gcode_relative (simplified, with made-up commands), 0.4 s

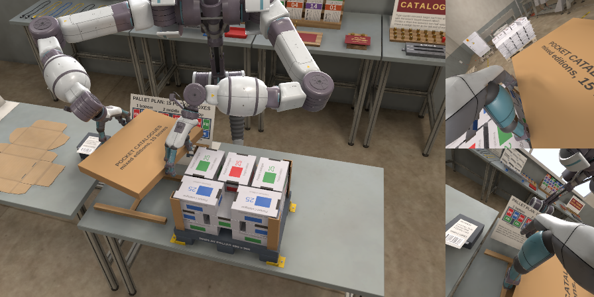R 457 -399 1015, 0 -1 -100, -92 38 0, 119, tips 26 -12 151, 30 130 153, 7 132 154. L 613 -119 1015, 1 0 -100, -91 42 -1, 119, tips 20 11 151, 30 -130 154, 6 -130 155. Base. Camera 1681 117 2035, -74 -5 -67, -2 100 -5

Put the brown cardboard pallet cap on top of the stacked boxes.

T1 G91 G1 X-2.5 Y110.9 Z9.7 A-0.1 B0.0 C-17.3 S119.0
T1 M100 (thumb) 1.5 -0.9 -0.1
T1 M100 (middle) -1.1 -1.4 0.3
T2 G91 G1 X68.7 Y54.4 Z10.0 A0.1 B0.0 C-17.3 S117.5
T2 M100 (thumb) -2.8 -0.4 -0.1
